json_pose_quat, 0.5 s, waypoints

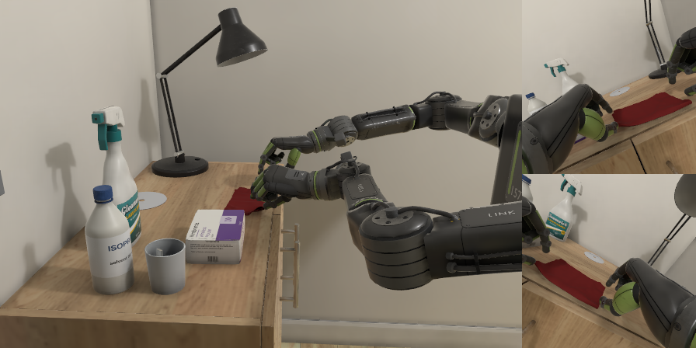R 538 -394 47, 53 20 -82, 84 3 55, 12, tips 15 28 124, 15 66 126, 7 43 74, -10 41 64, -22 39 59. L 545 -230 42, 57 -36 -74, -79 3 -62, 10, tips 15 -29 124, 15 -64 126, 7 -44 74, -10 -41 65, -22 -39 60. Camera 484 678 405, 6 -95 -32, -100 -7 0
{"right": {"position": [0.538, -0.394, 0.047], "rotation": [0.133, 0.643, 0.706, 0.266], "gripper": 0.012, "thumb": [0.015, 0.028, 0.124], "index": [0.015, 0.066, 0.126], "middle": [0.007, 0.043, 0.074], "ring": [-0.010, 0.041, 0.064], "little": [-0.022, 0.039, 0.059]}, "left": {"position": [0.545, -0.230, 0.042], "rotation": [0.105, -0.605, 0.710, -0.344], "gripper": 0.010, "thumb": [0.015, -0.029, 0.124], "index": [0.015, -0.064, 0.126], "middle": [0.007, -0.044, 0.074], "ring": [-0.010, -0.041, 0.065], "little": [-0.022, -0.039, 0.060]}}

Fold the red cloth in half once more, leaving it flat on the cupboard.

{"right": {"position": [0.542, -0.381, 0.060], "rotation": [0.072, 0.572, 0.798, 0.177], "gripper": 0.056, "thumb": [0.015, -0.002, 0.125], "index": [0.015, 0.095, 0.126], "middle": [0.006, 0.044, 0.074], "ring": [-0.010, 0.040, 0.065]}, "left": {"position": [0.519, -0.216, 0.056], "rotation": [0.090, -0.566, 0.758, -0.310], "thumb": [0.015, -0.029, 0.125], "ring": [-0.010, -0.040, 0.066]}}
